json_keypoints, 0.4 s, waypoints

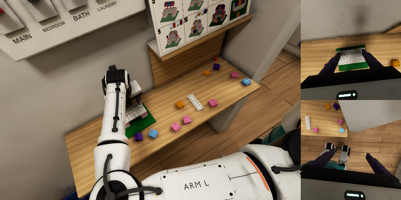R 299 -197 282, 0 0 -100, 0 -100 0, 128. L 484 477 82, 28 3 -96, 13 -99 1, 90. Base. Camera 81 463 652, 56 -13 -82, -39 -91 -13
{"right": {"points": [298.8, -196.7, 401.6, 299.3, -123.2, 281.3, 298.9, -271.2, 281.9]}, "left": {"points": [451.3, 474.3, 197.3, 491.7, 423.0, 82.7, 477.0, 531.8, 81.4]}, "base": [0.0, 0.0, 0.000]}

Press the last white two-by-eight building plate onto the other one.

{"right": {"points": [298.8, -196.9, 401.5, 299.2, -123.3, 281.3, 298.9, -271.3, 281.8]}, "left": {"points": [485.9, 476.9, 196.3, 493.0, 424.8, 76.2, 479.0, 529.3, 76.4]}, "base": [-0.1, 0.0, 0.000]}
